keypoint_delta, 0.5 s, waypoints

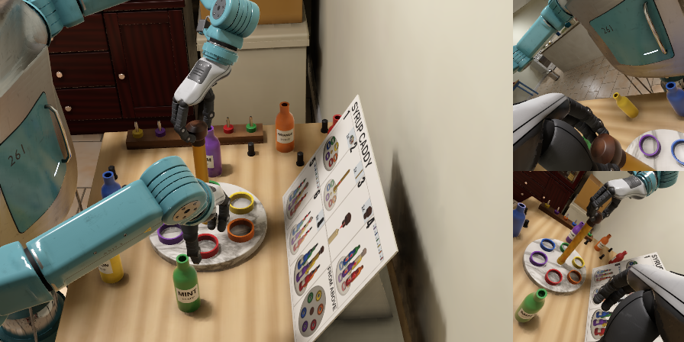R -108 779 773, 0 100 0, 33 0 94, 59, tips 15 10 124, 21 84 125, 4 84 125. L -140 767 1052, 0 100 0, 65 1 76, 32, tips 15 -22 124, 24 -69 125, 7 -69 126. Base. Camera 1026, -2 64 77, 100 4 0

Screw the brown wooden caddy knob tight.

R500500500498500496501500505t500501500i500500500m500500500 L500499499495500485505500519t502475493i498514496m499514495 B500500500
